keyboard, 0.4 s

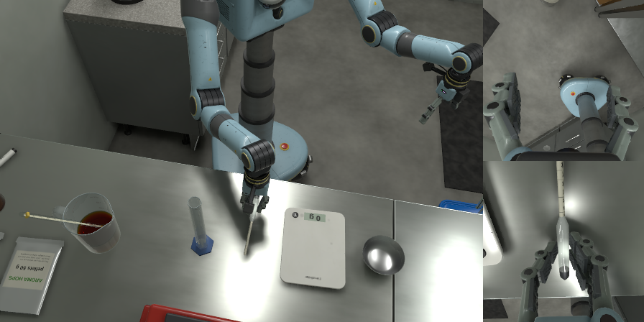R 37 1099 571, -2 99 -10, -98 0 20, 16. L 609 1041 871, 0 100 0, -83 0 -56, 104. Camera 1120, 0 83 55, 100 0 0

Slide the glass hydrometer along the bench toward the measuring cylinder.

R> d1 f3 w4 x16
